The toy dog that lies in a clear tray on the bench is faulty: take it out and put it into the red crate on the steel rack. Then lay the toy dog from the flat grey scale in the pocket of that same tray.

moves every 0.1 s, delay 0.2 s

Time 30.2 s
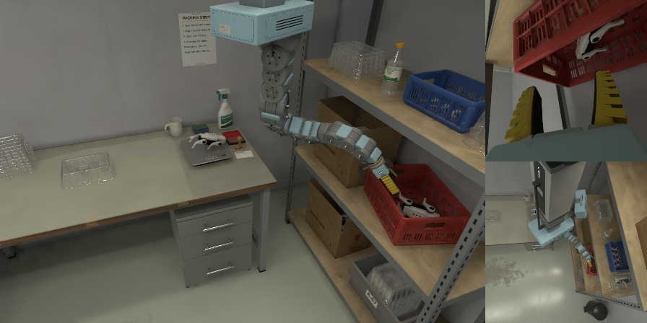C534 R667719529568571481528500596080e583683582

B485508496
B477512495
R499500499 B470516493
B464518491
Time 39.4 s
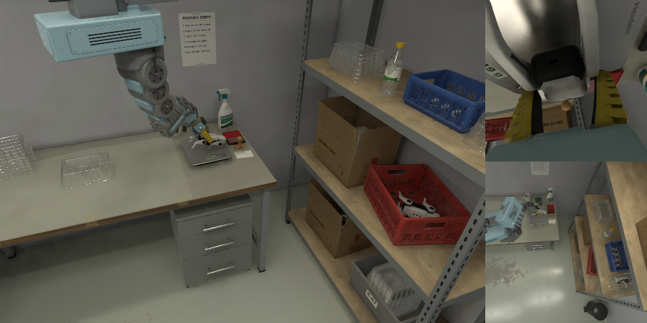C534 R455739668550585517468500595080e413672601

R500499501500500500460
R499500500500500500460
R501500500500500500490
R500500500500500500490
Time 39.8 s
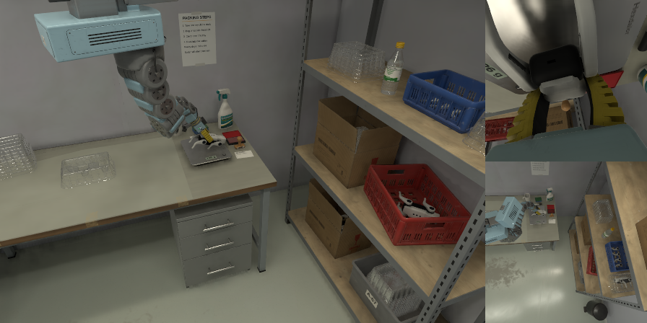C534 R455739668550585517468500595055e413672602

R498499500500500500490
R486496496501500498500
R473493491502500495500
R461496486503500491500
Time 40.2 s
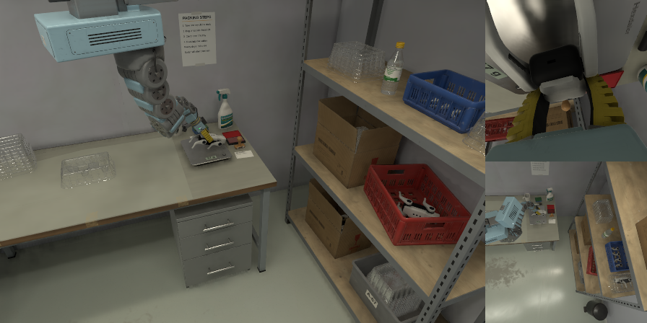C534 R454739668551585517468500595055e410672600

R456502485504500487500
R460507486504500487500
R471507491504500490500
R484509495503500493500
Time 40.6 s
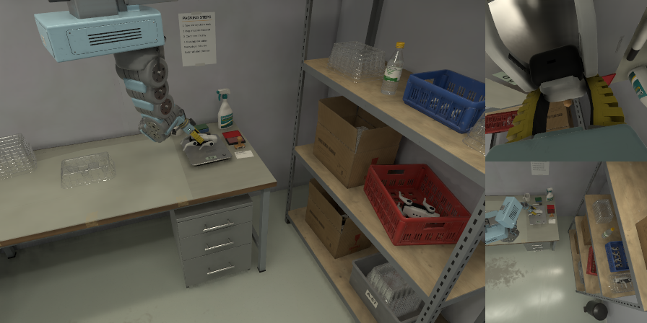C534 R440738663559578521467500594055e396677593

R492513496503500495500
R495513497503500497500
R496510498
R498506499501500499500
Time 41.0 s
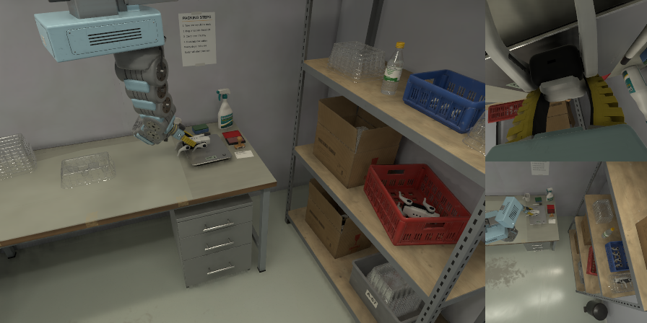C534 R431742660569567525467498594055e389683588

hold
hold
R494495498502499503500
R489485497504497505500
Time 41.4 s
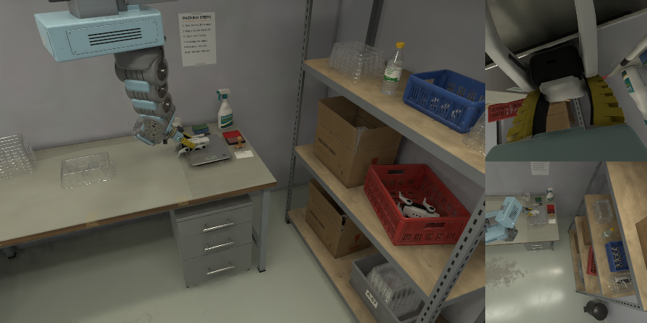C534 R431743660571566526467498594055e388684588

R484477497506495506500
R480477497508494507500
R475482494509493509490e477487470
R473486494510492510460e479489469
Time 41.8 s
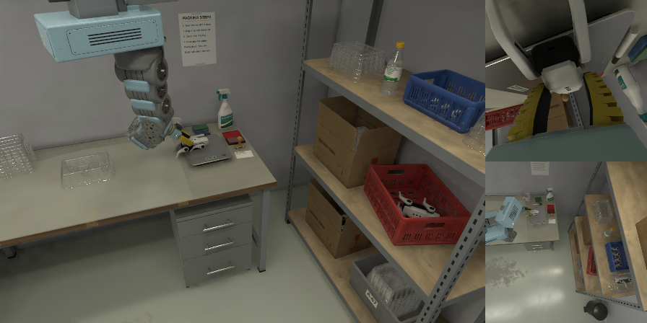C534 R425736659562570535462488592047e381681578

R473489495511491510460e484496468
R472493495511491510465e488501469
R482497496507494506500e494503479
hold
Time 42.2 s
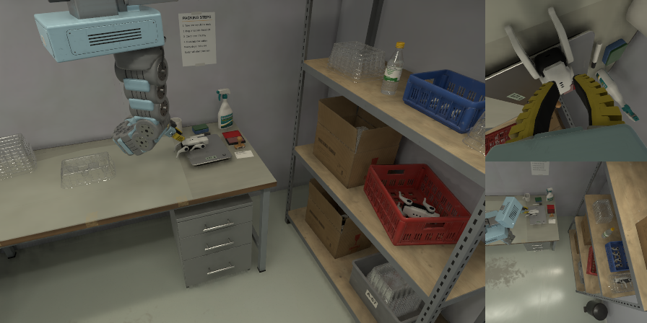C534 R413730657545572553455467583007e373677565

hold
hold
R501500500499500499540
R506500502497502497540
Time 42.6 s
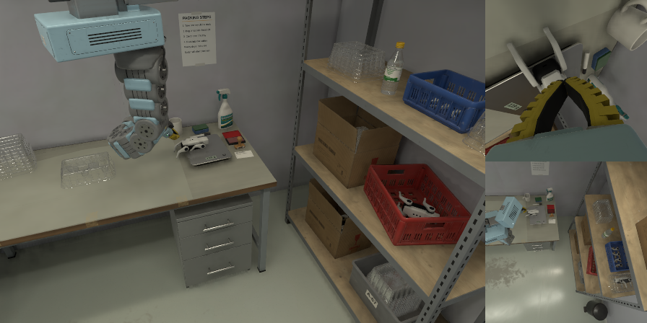C534 R410730656540571557453462580000e373678563

R511500503494504494540
R515500504491505491540
R517501504489507489536
R519500505490507489500
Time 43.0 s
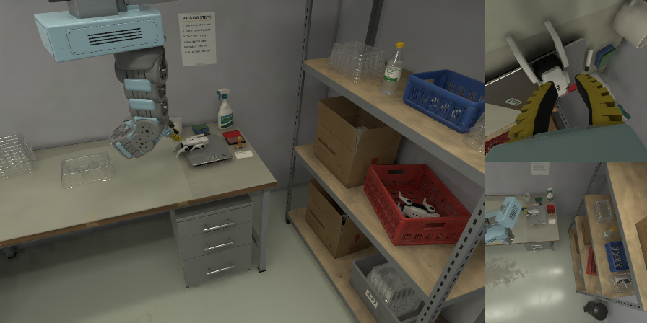C534 R413730657546572553454469583043e374679566

R520500504490507489500
R517500503490506490500
R514500504492505492500
R510507502495503496500
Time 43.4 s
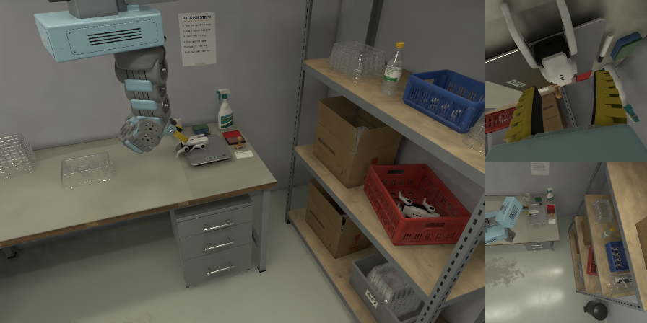C534 R421730659563569536459490591080e379681578

R507515501
R506518502
R505518504
R505517503
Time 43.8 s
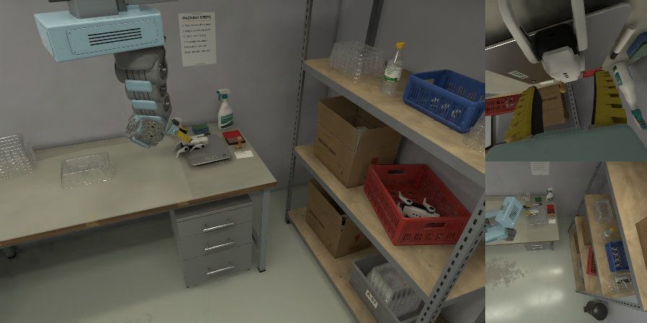C534 R426734660570566527463501593080e384682586

R504515501500500501500
R503512501
R503509501
R502506500
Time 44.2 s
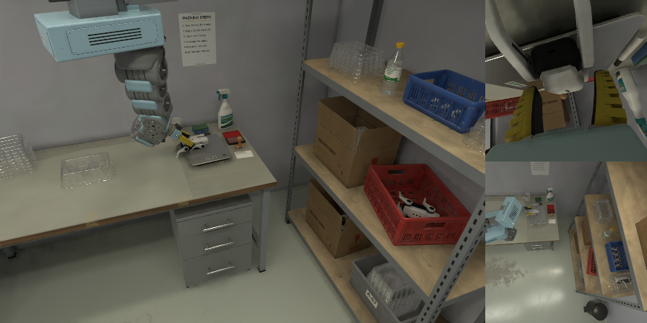C534 R428741661570566527463500593080e387684588

hold
hold
R500500499
R500500499500500500460
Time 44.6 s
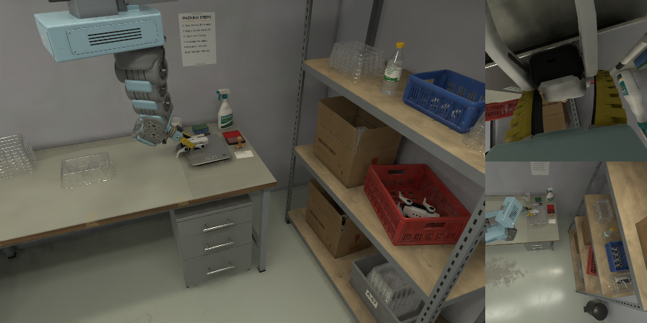C534 R429743661570566527463500593080e388685588

R500500500500500500460
R500500500500500500460
R500500500500500500460
R500501499500500500490
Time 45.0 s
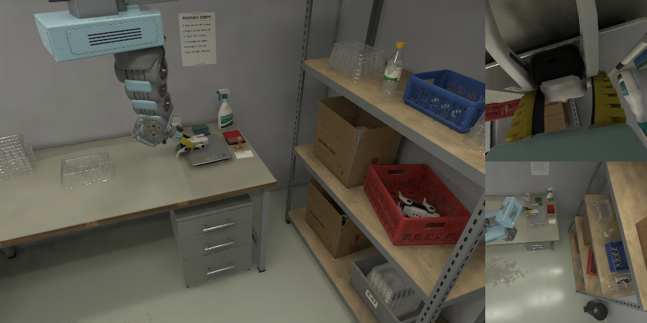C534 R429743661569567527463500593065e388685588

R500500500500500500490
R500500500500500500490
hold
hold
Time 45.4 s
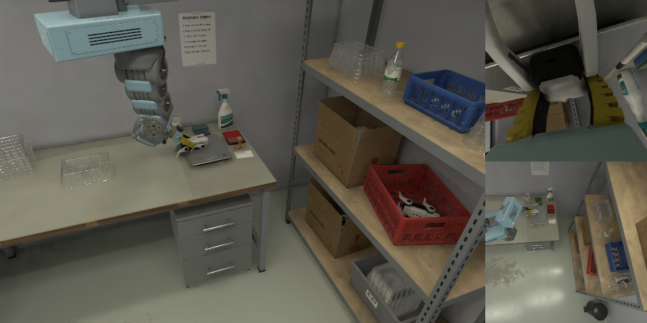C534 R429743661570566527463500593055e388685588

hold
hold
R494491499502498502500
R488482498504497505500
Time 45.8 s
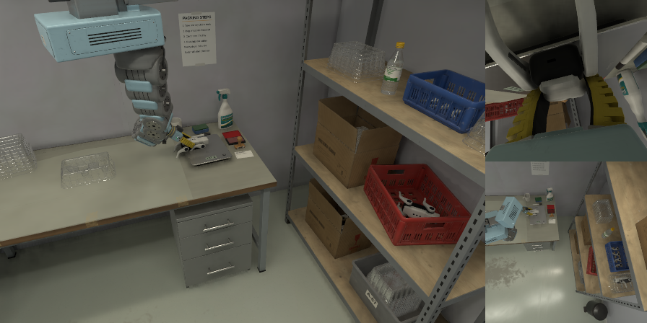C534 R429743661570566527463500593055e388685588

R483479496506496507500
R480477498509494507500
R476481495510492509500
R473485495511492510500
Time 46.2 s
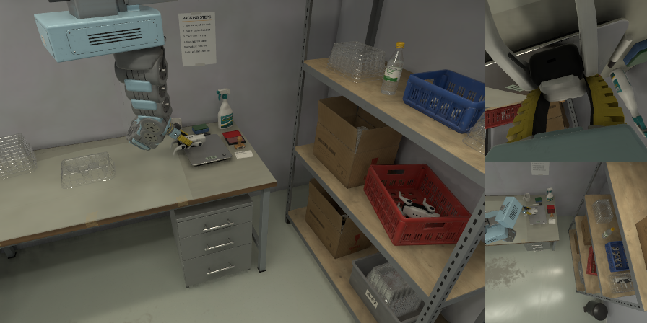C534 R423736660561571536458490590055e381683578

R473489495511492510500
R472492496511492511500
R473495495512492511500e490497472
R473498495512492511500e494503471
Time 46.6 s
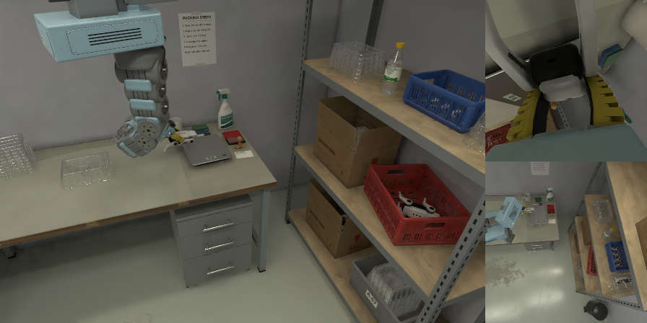C534 R411730657544572553451469582055e374679565

R474499494512492512500e497504473
R474499495512491512500e500507474
R474499495511491511500e504513475
R473499495511492511500e506516476
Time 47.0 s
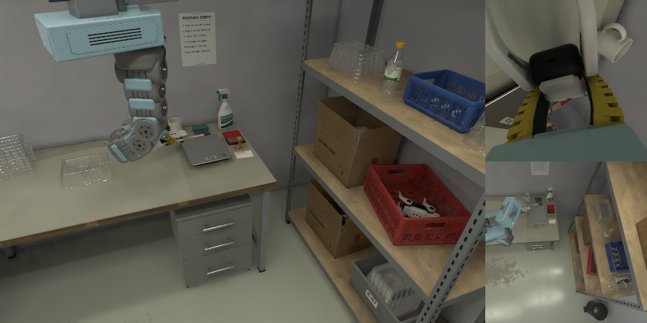C534 R399730655522568570450447568055e372680553

R474501495511492512500
R476503495512492512500
R477506496512491512500
R476511495511491512500
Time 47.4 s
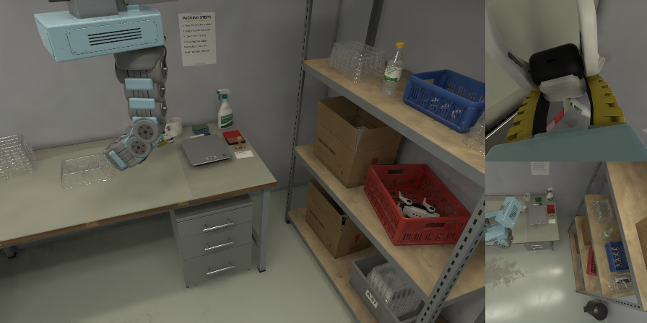C534 R388730653502558582453428551055e376689543

R479513495511491512500
R480516495511491512500
R482518495511491511500
R483518495510492511500
